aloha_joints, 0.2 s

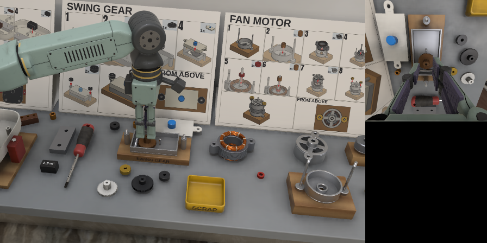R joints 0 100 83 78 82 99 20, 676 -380 78, 0 0 -100, -98 18 0, 27. Torso joints 578. Camera -65 -363 686, 78 -11 -62, -10 -99 5
[0.007, 1.744, 1.444, 1.367, 1.427, 1.730, 0.353, 0.23, 0.578]

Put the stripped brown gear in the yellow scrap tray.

[0.003, 1.727, 1.458, 1.381, 1.439, 1.712, 0.347, 0.23, 0.578]
